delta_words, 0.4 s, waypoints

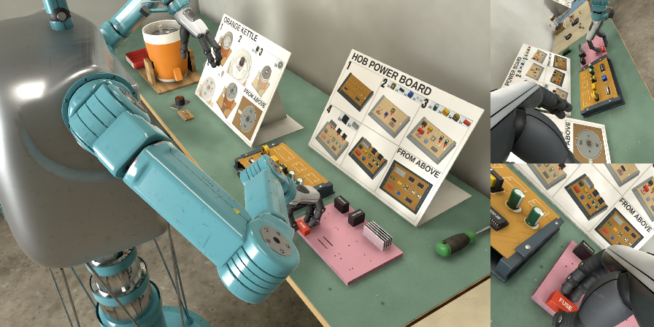R 72 774 797, -1 100 0, 88 0 47, 23, tips 15 28 124, 24 66 125, 6 66 125. L -174 546 1246, 0 100 0, -80 0 59, 96, tips 15 12 123, 21 -106 124, 4 -106 125. Base. Camera 808, -5 60 80, 100 8 0

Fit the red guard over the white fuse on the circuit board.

R down 2 close 6t501505500i500498500m500497500 B500500500
